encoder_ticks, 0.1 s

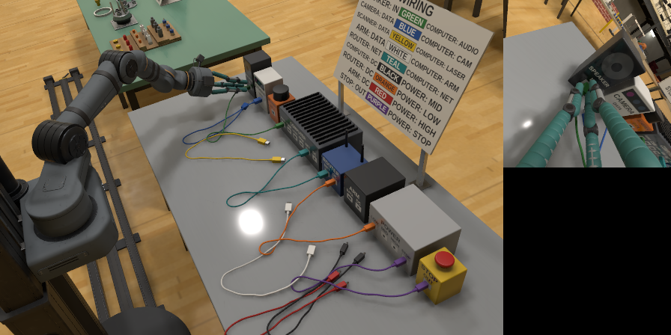R joints -72 29 74 65 84 -48 59, 716 459 54, 90 -2 -43, 43 -1 90, 16. Torso joints 706. Base. Camera 240 -908 963, 24 70 -67, 90 -42 -12
1233,2376,2885,2791,3009,1501,2714,16,706,0,0,2048

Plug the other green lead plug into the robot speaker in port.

1255,2360,2902,2757,3009,1508,2698,7,706,0,0,2048
